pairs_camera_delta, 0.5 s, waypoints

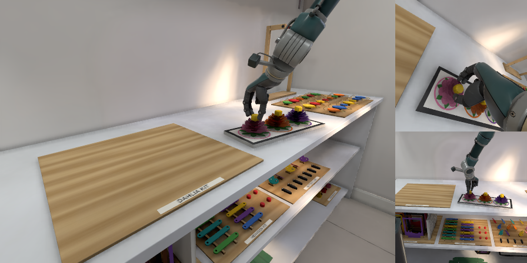R 187 -57 669, 1 94 35, -39 -32 87, 35, tips 15 22 124, 23 72 126, 6 72 125, -10 40 66, -21 39 60. Base. Camera 261, -2 -94 -35

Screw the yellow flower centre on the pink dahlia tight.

position x=+1 y=+1 z=+1 grip=-9 thumb thumb_x=+0 thumb_y=+5 thumb_z=+0 index index_x=+0 index_y=-7 index_z=+0 middle middle_x=+0 middle_y=-5 middle_z=+0 ring ring_x=+0 ring_y=+0 ring_z=-1 little little_x=+1 little_y=+0 little_z=+0 | base forward=+0 left=+0 turn_left=+0.0
